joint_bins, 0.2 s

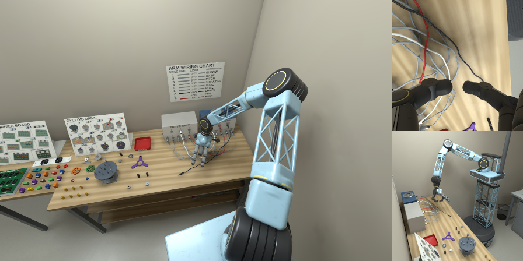R joints 43 64 42 105 -57 36 -117, 686 -82 138, 0 14 -99, -85 51 8, 16, tips 0 -21 158, 30 123 158, 0 19 160, -30 125 157. Torso joints 721. Base. Camera 17 177 1075, 67 -22 -71, -31 -95 0

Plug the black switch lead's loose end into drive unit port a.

120 129 129 132 121 129 116 27 128 128 128 128 128 128 128 128 128 128 128 128 128 128 128 128
